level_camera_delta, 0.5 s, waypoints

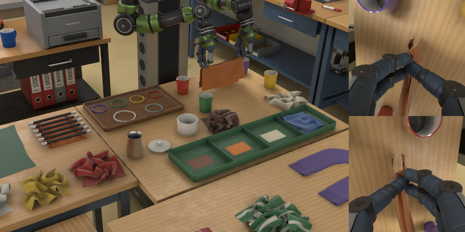R 146 855 1933, -8 99 14, -51 -17 85, 0, tips 0 -8 146, 12 4 147, -12 4 147. L 332 856 2046, -9 99 14, 58 17 -79, 0, tips 0 7 144, 12 -3 146, -12 -5 147. Base. Camera 1003, 1 50 86, 100 -1 0

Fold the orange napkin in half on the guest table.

R503519496521500512500t500520489i500486493m500484492 L503520496522496512501t500485493i500512494m500513494 B500500500
